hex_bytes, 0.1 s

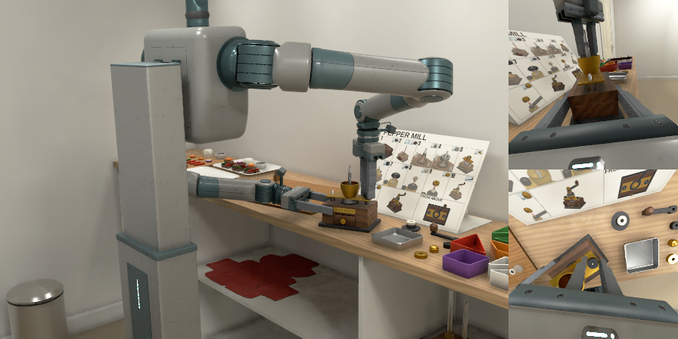R 338 496 1810, 0 100 0, 28 0 -96, 30. L 244 549 1862, 87 9 -48, -48 0 -88, 100. Base. Camera 607, -1 22 98, 100 3 0

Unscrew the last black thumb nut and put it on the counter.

7FB8077F78007FEA90C3A8008008008008008004C2800800800
